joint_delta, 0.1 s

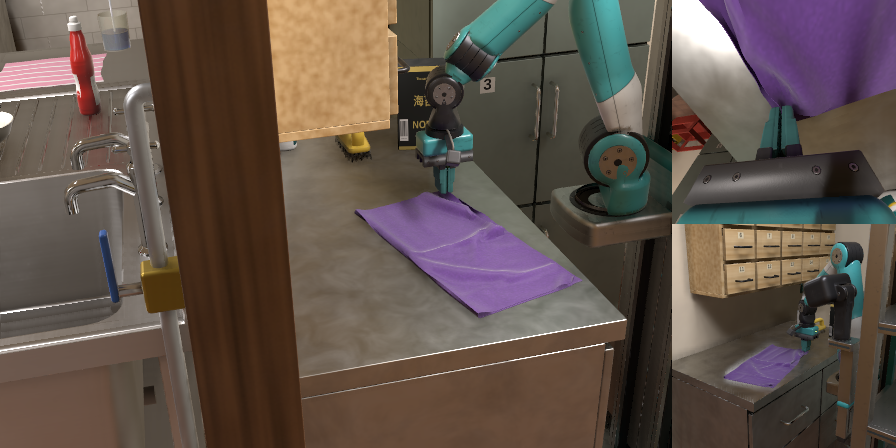R joints 21 8 135 0 37 -111, 512 -206 24, 0 0 -100, 100 1 0, 2. Torso joints 545. Camera 995 1170 690, -17 -87 -46, -97 22 -5

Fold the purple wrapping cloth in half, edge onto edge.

R502483486499532487502
